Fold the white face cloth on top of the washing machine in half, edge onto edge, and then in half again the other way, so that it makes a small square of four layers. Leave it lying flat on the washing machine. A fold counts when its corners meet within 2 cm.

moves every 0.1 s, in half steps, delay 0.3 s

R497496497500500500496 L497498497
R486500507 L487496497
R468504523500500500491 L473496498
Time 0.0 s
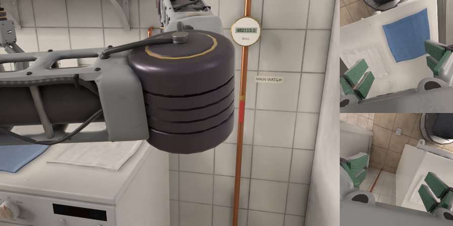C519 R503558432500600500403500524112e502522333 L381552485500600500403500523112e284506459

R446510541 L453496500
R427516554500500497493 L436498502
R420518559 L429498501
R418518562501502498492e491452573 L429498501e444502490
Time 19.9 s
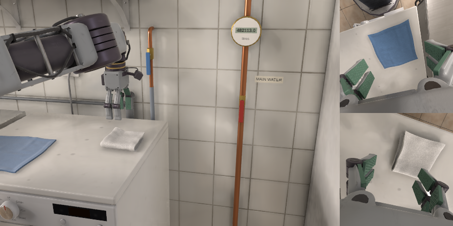C519 R456592521501600503475503403088e459522419 L358552486500600499403500523112e263507456

R502480429498500499508
R503482437
R501486454
R501494477
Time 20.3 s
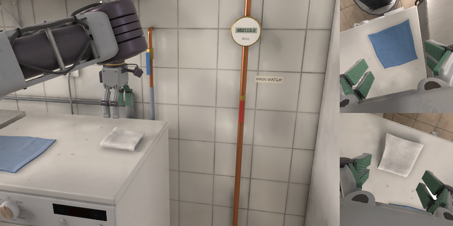C519 R458587508501600504476504403105e473515408 L358552486500600499403500523112e263508456

R499496494499500502500
hold
hold
hold
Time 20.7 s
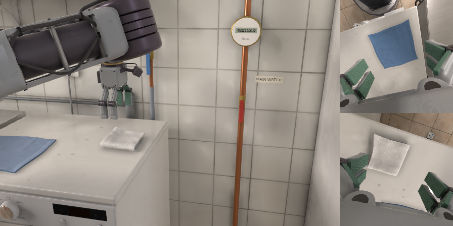C519 R458585500501600503476503403112e480513401 L358552486499600499403500523112e263508456

hold
R500496497
hold
hold
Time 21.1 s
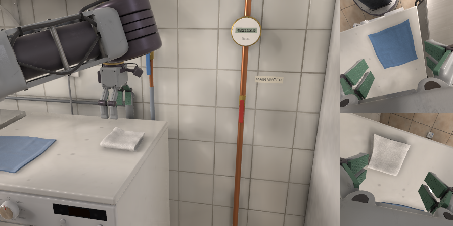C519 R458585500501600503476503403112e480513401 L358552486499600499403500523112e263508456

hold
hold
hold
hold
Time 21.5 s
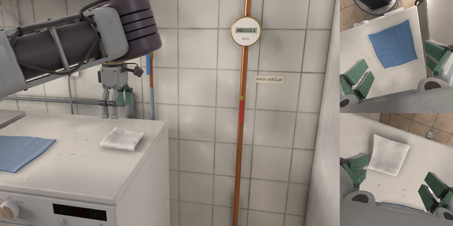C519 R458585500501600503476503403112e480513401 L358552486499600499403500523112e263508456

hold
hold
hold
hold
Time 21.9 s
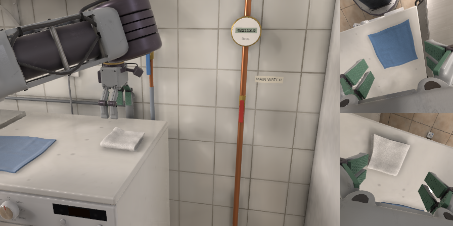C519 R458585500501600503476503403112e480513401 L358552486499600499403500523112e263508456

done
